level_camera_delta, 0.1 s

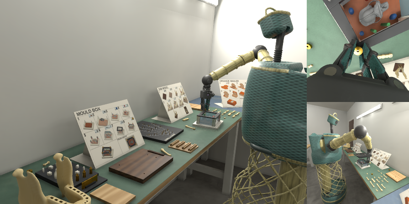R 445 519 2114, 0 100 0, -94 0 -33, 21. Base. Camera 1487, 1 22 97, 100 -4 0

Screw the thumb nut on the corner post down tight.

R499500500500552500479 B500500500
